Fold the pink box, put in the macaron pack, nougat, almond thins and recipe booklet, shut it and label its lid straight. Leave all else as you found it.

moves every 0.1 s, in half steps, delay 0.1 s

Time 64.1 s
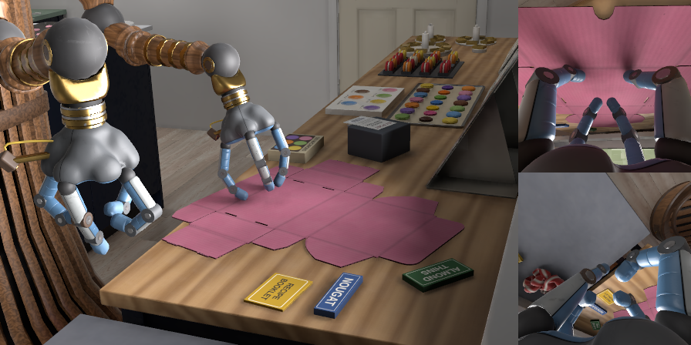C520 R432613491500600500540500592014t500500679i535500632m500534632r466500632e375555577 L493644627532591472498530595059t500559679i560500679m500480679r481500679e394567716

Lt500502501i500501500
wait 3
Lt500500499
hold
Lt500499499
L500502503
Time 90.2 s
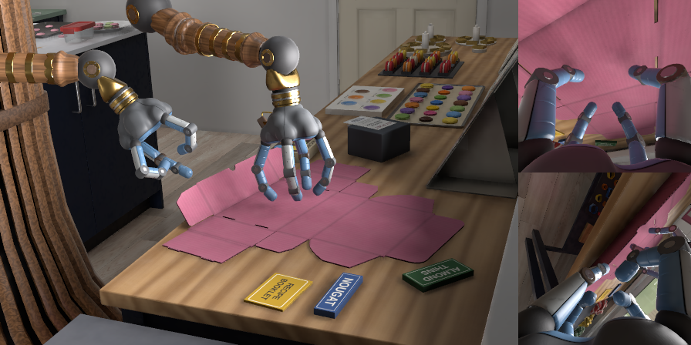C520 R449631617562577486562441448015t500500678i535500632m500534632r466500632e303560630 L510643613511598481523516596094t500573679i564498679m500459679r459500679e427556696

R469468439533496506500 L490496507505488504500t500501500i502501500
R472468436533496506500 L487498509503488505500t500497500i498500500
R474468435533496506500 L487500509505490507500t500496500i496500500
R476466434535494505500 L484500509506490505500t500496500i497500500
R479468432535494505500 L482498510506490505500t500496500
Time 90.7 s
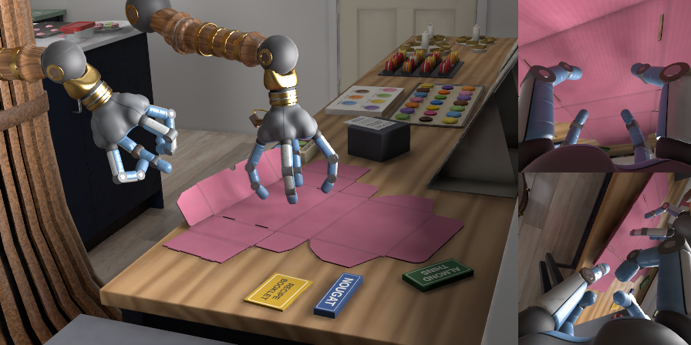C520 R441622600558580514566463435015t500500678i535500632m500534632r466500632e300560623 L507643615508599486512513598119t500575678i566500679m500436679r436500679e427556695

R482470429535496507500 L481498511505490504500t500495500
R485472430535496507500 L481498511505488504500t500495500
R486474432533494506500 L481500511505488507500t500495500
R490476431533494506500 L481502511505490507500t500495500
R498480428532496507500 L481502511505490504500
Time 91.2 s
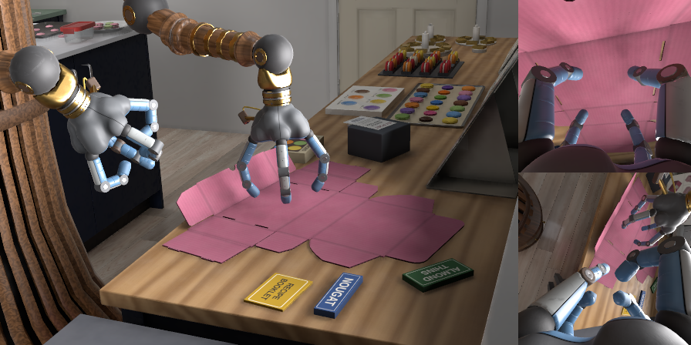C520 R436613581554573542570488430015t500500678i535500632m500534632r466500632e314564618 L502643618504600492500508600113t500568678i565500679m500436679r436500679e425557695

R507482424532496507500 L484500512506490505500
R516482422531496505500 L485500510505490507500
R522484423529496506500 L484500509503490505500
R524486434525496507500 L484502509503492505500
R522488445519496506500 L487502506502494503500
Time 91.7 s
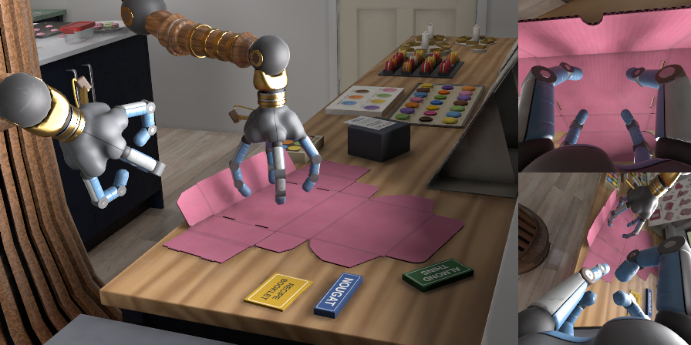C520 R439608560550559563573511432015t500500678i535500632m500534632r466500632e343567605 L497644620500600496490504599110t500565678i565500679m500436679r436500679e423557695

R521490453516496506500 L490500507501496502500
R520490462512498504500e557482445 L490502507
R515492470510498503500e528486449 L492504506
R512494475508498504500e515488452 L492506506
R511494478507500503500 L495508506
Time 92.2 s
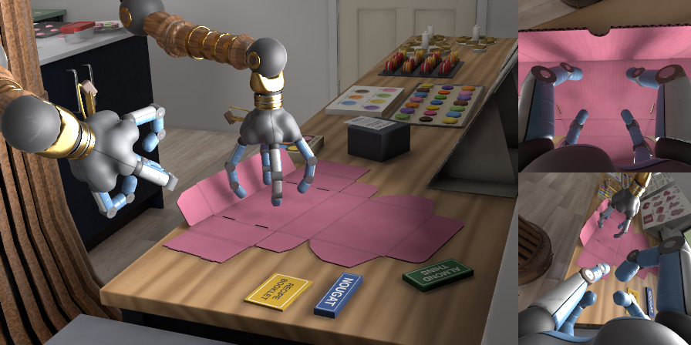C520 R444606549546551572574522437015t500500678i535500632m500534632r466500632e360563590 L495645621499600497488503599110t500565678i565500679m500436679r436500679e422558696

R511494478506500501500e514486458 L495508506
R512496479508498501500 L495508506
R515494472508500501500e519480447 L492508506
R516494467511500502500 L489512505
R509496474e515480452 L492508503
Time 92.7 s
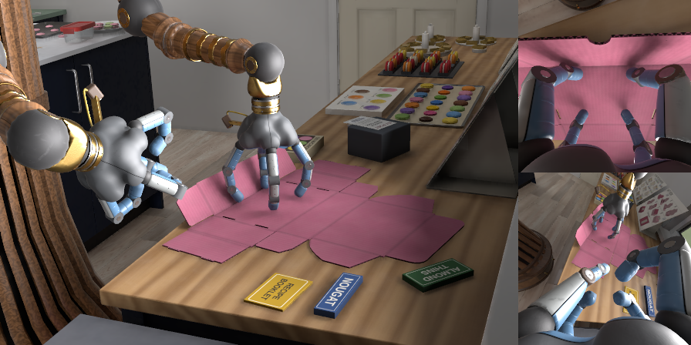C520 R448605541545545577574529440015t500500678i535500632m500534632r466500632e364559578 L493648622499600497488502599110t500565678i565500679m500436679r436500679e421558697

R504496492 L497502502
R498498501498500501500
hold
Lt500500501
L498504504501498502500r500500501
